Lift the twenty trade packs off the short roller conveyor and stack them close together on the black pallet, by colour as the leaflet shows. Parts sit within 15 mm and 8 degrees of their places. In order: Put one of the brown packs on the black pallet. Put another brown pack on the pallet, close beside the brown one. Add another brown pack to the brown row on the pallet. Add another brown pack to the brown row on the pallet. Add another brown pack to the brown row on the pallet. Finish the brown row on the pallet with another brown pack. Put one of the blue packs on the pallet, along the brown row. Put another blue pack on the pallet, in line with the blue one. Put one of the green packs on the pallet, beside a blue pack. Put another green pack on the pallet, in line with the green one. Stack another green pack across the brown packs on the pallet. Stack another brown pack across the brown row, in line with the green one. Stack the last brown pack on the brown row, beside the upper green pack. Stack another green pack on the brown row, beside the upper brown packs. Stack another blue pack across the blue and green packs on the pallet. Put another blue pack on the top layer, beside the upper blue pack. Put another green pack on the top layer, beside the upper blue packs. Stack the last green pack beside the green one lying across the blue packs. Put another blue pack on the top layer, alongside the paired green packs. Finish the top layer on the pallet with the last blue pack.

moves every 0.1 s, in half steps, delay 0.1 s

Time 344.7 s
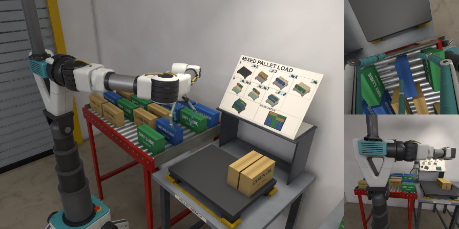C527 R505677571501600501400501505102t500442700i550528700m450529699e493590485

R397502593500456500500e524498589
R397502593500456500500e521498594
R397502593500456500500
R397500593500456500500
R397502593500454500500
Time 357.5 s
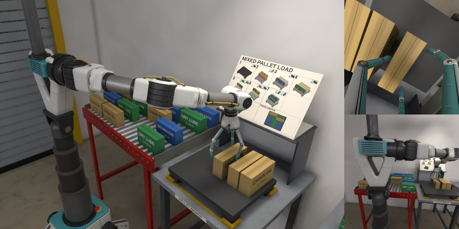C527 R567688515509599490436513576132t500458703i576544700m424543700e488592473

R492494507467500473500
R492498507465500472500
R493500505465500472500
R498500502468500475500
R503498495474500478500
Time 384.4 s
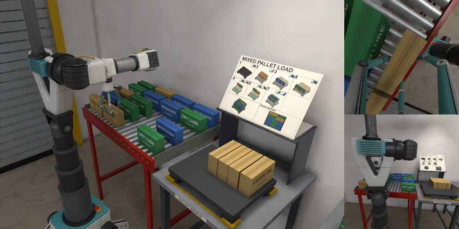C527 R403692637501600501423501437077t500458703i542521700m460522701e469593584

R494404499
R496428497
hold
hold
hold
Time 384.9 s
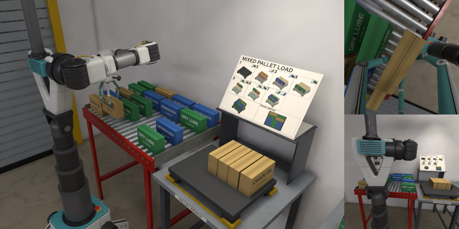C527 R403678637501600501423501437077t500458703i542521700m460522701e470586583

hold
R508482489500504500500
R523464476500510500500
R545442460500516500500
R560428447500520500500
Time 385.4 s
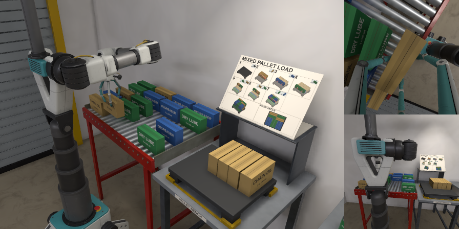C527 R407673634501600501420501440077t500458703i542521700m460522701e474583579

R570424437500524500500
R578428431498526500500
R585442426498530500500
R592458423498532498500e557476385
R596476420498534500500e553484376
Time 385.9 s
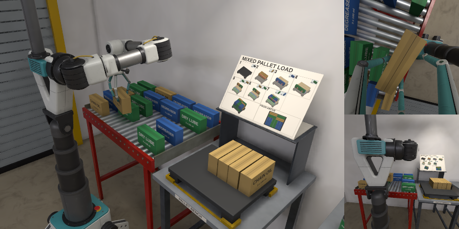C527 R425660619501600501409501458077t500458703i542521700m460522701e487576557

R601486417498534500500
R603492417498534500500
R603494417498534498500
R603496419498534498500
R603496419498534500500
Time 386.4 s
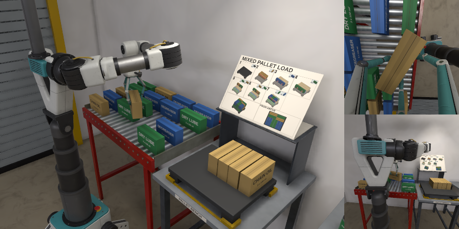C527 R449659601501600500401501483077t500458703i542521700m460522701e496576527

R605496420498534500500e506514362
R607496420498534500500e497510369
R606496422498534498500
R608496425498536498500
R608496425498536498500
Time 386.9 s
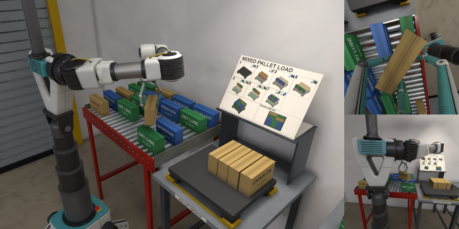C527 R473659584500600499400500509077t500458703i542521700m460522701e496579499

R610496425498534498500
R610496425498534498500
R609496427498534498500
R609496427498536498500
R611496429498534498500
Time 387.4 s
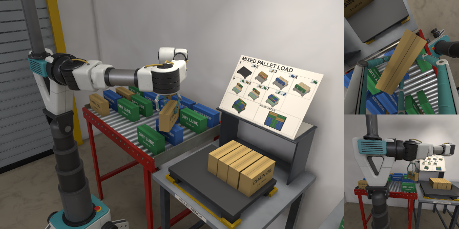C527 R498659567500600498406501535077t500458703i542521700m460522701e491584480

R609502431498534498500
R608512433498532498500e481506463
R603528436498532498500
R601542437498532498500
R598556441498530498500
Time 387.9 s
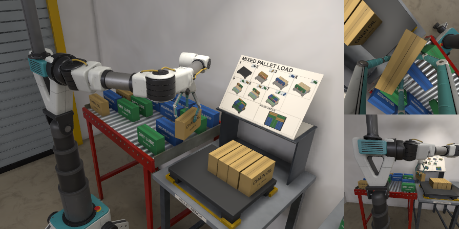C527 R522664552500600498418501558077t500458703i542521700m460522701e488586472

R596564442498530498500
R593564446498528498500
R588562449499526496500
R572550458499522496500
R554536466499518496500
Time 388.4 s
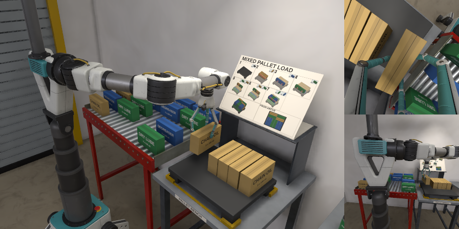C527 R543679541499600497432502573077t500458703i542521700m460522701e488589474

R530518482
hold
hold
R496494499
hold
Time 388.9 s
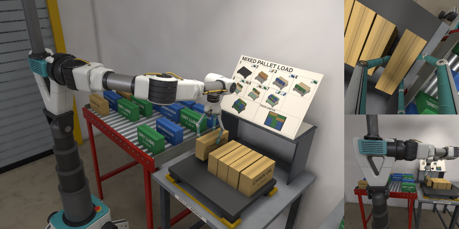C527 R548682538500600496435503576077t500458703i542521700m460522701e489590475

hold
hold
R496492501
hold
R494492501
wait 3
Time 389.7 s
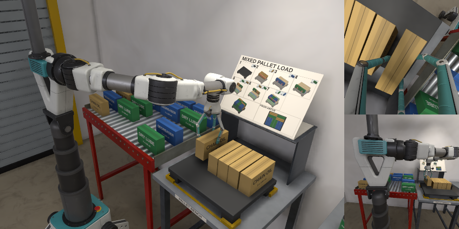C527 R547682538500600496435503576077t500458703i542521700m460522701e489590475

R498506498502502500500
R501518494504502503500
R501532494
R500536498
R498532500
